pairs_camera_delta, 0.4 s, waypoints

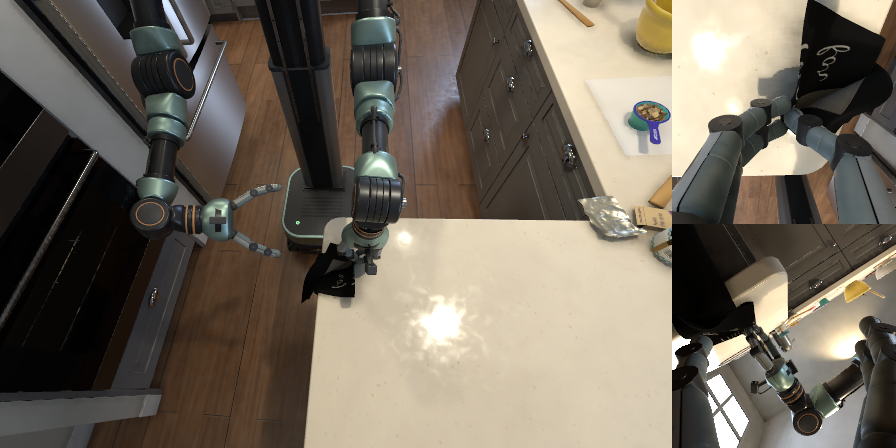R -139 -8 673, 93 1 36, 2 -100 -3, 126, tips 0 -75 146, 12 74 147, -12 74 147. L 50 72 674, -5 47 88, -100 1 -6, 0, tips 0 9 145, 12 -2 148, -12 -4 146. Camera 1586, -9 -47 -88

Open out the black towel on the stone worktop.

R: position x=+64 y=-21 z=+10 rotation rx=+6.5 ry=-0.1 rz=-3.4 | L: position x=+4 y=-3 z=+2 rotation rx=-0.1 ry=-0.7 rz=-1.3 thumb thumb_x=+0 thumb_y=-7 thumb_z=-3 index index_x=+0 index_y=+7 index_z=-3 middle middle_x=+0 middle_y=+4 middle_z=-1
